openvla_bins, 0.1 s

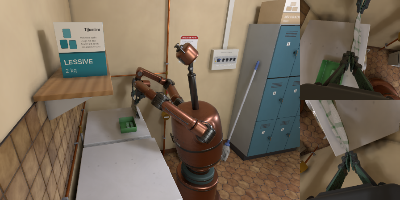R -182 -53 1953, -30 84 45, -93 -17 -32, 3. L -134 26 1768, -35 60 72, 93 17 32, 3. Camera 890, 0 -92 -39

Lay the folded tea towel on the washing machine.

119 137 130 129 127 130 10 119 136 130 128 127 130 9
